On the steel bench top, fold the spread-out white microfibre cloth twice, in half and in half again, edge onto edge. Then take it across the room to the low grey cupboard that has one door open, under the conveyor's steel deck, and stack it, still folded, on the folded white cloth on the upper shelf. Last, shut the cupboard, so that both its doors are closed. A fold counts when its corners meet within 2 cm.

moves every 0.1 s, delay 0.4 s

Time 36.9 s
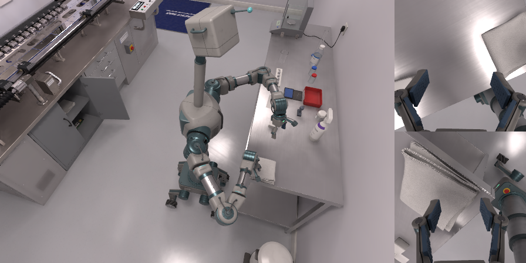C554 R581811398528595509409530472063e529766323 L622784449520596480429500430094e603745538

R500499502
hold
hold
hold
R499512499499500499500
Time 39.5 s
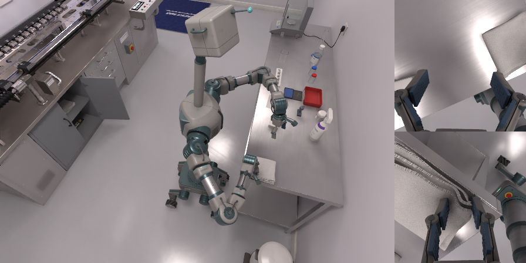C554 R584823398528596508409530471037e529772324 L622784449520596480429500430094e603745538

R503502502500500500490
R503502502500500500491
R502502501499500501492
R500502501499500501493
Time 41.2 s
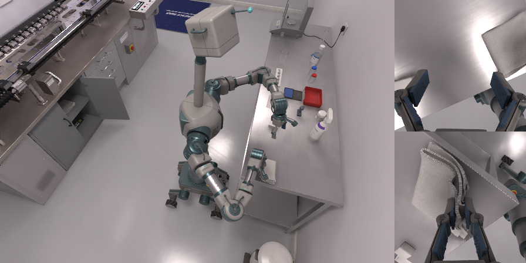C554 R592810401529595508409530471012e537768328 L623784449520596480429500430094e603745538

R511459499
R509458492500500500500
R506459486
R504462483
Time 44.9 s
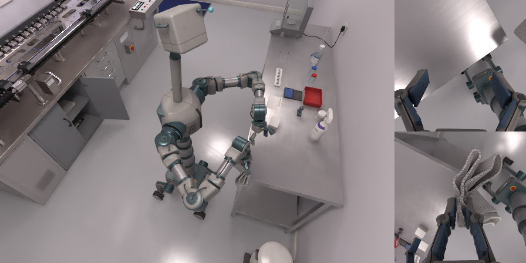C554 R557770387530595503405530489012e489748335 L587783435516596476417500445094e585745527

hold
B499498495
B499496488
B497494481
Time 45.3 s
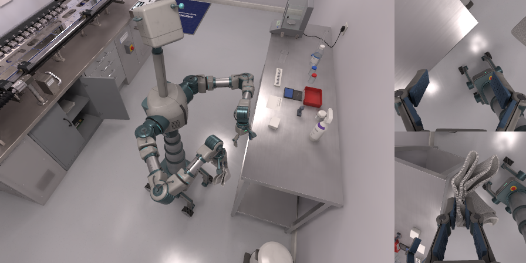C554 R530770387530595499405530500012e457748343 L564783432514596474411500455094e573745522

B494492474
B492490467
B491489460
B490488453
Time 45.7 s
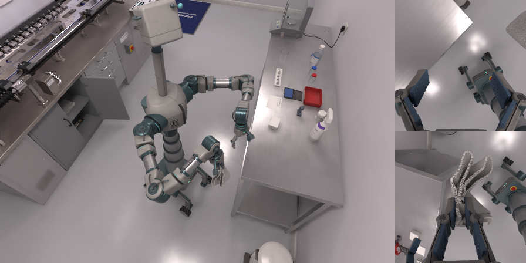C554 R527771386529596498404529503012e450748343 L563784429512596474410500457094e572745519

B488486447
B487484442
B485483437
B484482433
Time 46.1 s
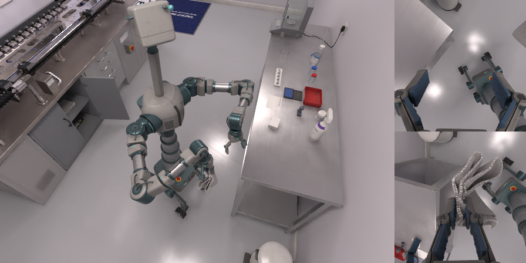C554 R512770377529595495405530512012e431748342 L551784416510596473406500467094e571745504

B483481429
B483480425
B482479422
B481478420
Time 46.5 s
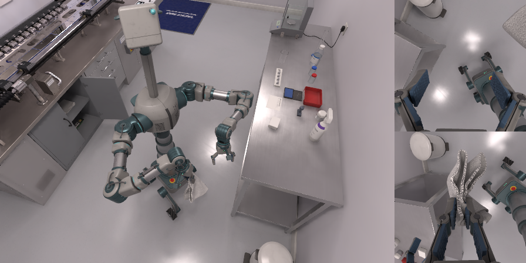C554 R485770365528595490409530529012e400748345 L531784397505596472401500484094e565745480

B481478419
B481479418
B480478418
B480478418
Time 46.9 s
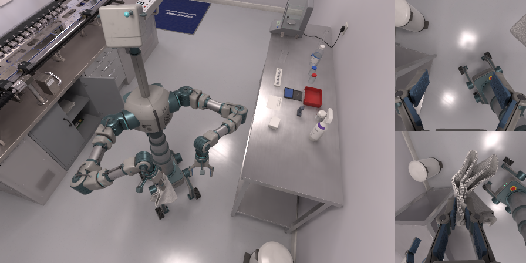C554 R447770357525595484418530549012e359748357 L499784378498596471400500507094e552745451

R501498503500501500500 B481479419
B482479421
B482479423
B482480426
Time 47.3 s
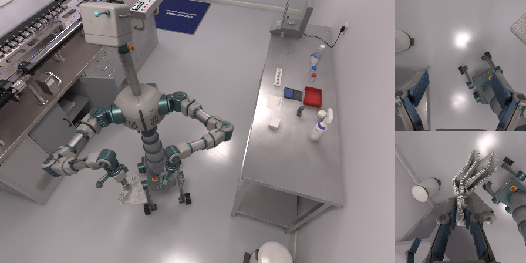C554 R404770359520595478433530568012e320748381 L459784366491596473405500531094e529745424

B483481430
B485482434
B486484439
B487485444
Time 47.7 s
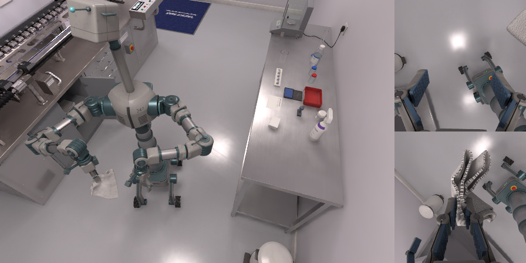C554 R364770371515595474452530582012e288748413 L420784364485596476416500554094e502745403

B488486449
B490488456
B492490462
B493491468
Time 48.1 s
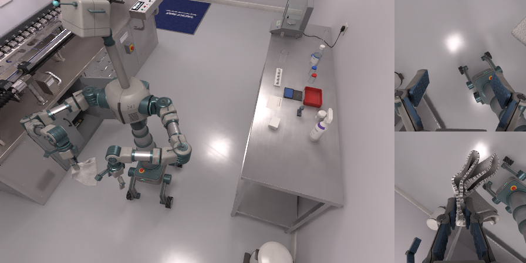C554 R334770389509595471470530590012e268748445 L387784370480596479428500570094e476745392

B494493475
B496495483
B498498490
B500499496
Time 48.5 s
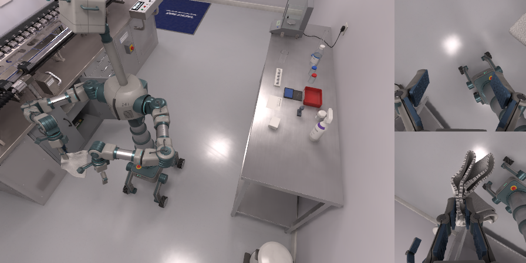C554 R318770402505595470481530594012e259748468 L368784377478596482438500578094e457745387

B501499495
B502498489
B504496482
B506494475
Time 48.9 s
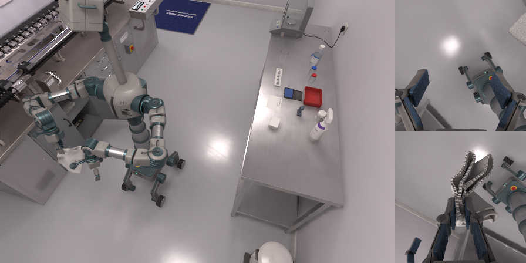C554 R309770411503595470488530595012e256748478 L357784382477596484444500583094e449745386

B507492468
B508491461
B509490454
B511489449
